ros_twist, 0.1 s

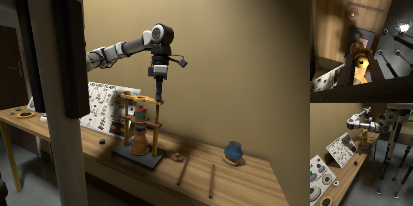R 472 -227 300, 0 0 -100, -96 -29 0, 27. Base. Camera -72 -369 432, 92 26 -28, 29 -96 6

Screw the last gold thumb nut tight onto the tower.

twist: {linear: {x: 0.000, y: 0.000, z: 0.000}, angular: {x: 0.00, y: 0.00, z: -0.80}}
gripper: {position: 0.022}
cmd_vel: {linear: {x: 0.000, y: 0.000}, angular: {z: 0.00}}
